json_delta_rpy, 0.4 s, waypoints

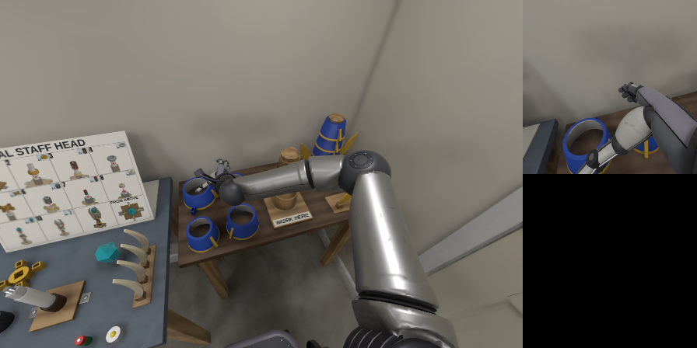R 611 39 157, 45 68 -57, 83 -55 0, 81, tips 13 -31 89, 18 110 90, 3 110 91, -11 111 88. Base. Head -15 46. Camera 129 -22 634, 67 -18 -72, -26 -97 0

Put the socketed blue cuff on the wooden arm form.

{"arm": {"position": {"x": 25.3, "y": 32.7, "z": -74.1}, "rotation": {"roll": 0.0, "pitch": -0.1, "yaw": 0.0}, "thumb": {"thumb_x": -0.8, "thumb_y": 0.2, "thumb_z": 0.2}, "middle": {"middle_x": 0.0, "middle_y": -0.3, "middle_z": 0.3}, "ring": {"ring_x": 0.0, "ring_y": 0.1, "ring_z": -0.1}}}
